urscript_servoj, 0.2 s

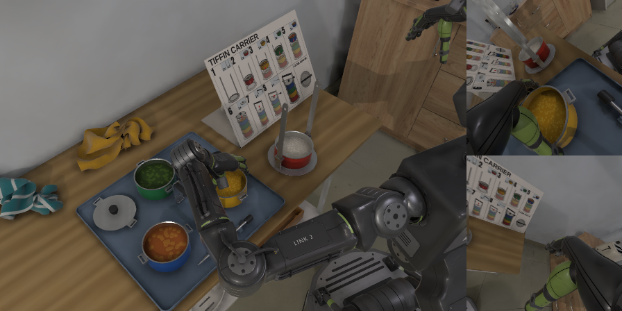R joints 144 39 -83 108 -72 102 -108, 338 -121 353, 0 0 -100, 100 0 0, 96, tips 15 -12 123, 21 106 124, 4 106 125, -13 107 122, -28 104 102. L joints -43 87 49 96 122 -83 -68, 358 439 44, 0 0 -100, -32 95 0, 96, tips 15 15 120, 21 -114 118, 4 -117 117, -12 -117 116, -28 -112 97. Torso joints 230. Base. Camera -247 676 900, 61 -26 -75, -40 -91 -1
servoj([2.5088, 0.6758, -1.4457, 1.8846, -1.2522, 1.7871, -1.8836]) # right
rq_move(0) # right
set_thumb([0.015, -0.012, 0.123]) # right
set_index([0.021, 0.106, 0.124]) # right
set_middle([0.004, 0.106, 0.125]) # right
set_ring([-0.013, 0.107, 0.122]) # right
set_little([-0.028, 0.104, 0.102]) # right
servoj([-0.7471, 1.5119, 0.8616, 1.6682, 2.1357, -1.4400, -1.1933]) # left
rq_move(0) # left
set_thumb([0.015, 0.015, 0.120]) # left
set_index([0.021, -0.114, 0.118]) # left
set_middle([0.004, -0.117, 0.117]) # left
set_ring([-0.012, -0.117, 0.116]) # left
set_little([-0.028, -0.112, 0.097]) # left
set_torso([0.230])
set_base([0.000, 0.000, 0.0000])

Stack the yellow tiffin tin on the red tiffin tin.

servoj([-0.7486, 1.5134, 0.8578, 1.6625, 2.1399, -1.4427, -1.2073]) # left
set_thumb([0.014, 0.028, 0.115]) # left
set_index([0.021, -0.118, 0.117]) # left
set_middle([0.004, -0.118, 0.118]) # left
set_ring([-0.012, -0.119, 0.115]) # left
set_little([-0.028, -0.116, 0.094]) # left
set_base([0.000, 0.000, -0.0002])
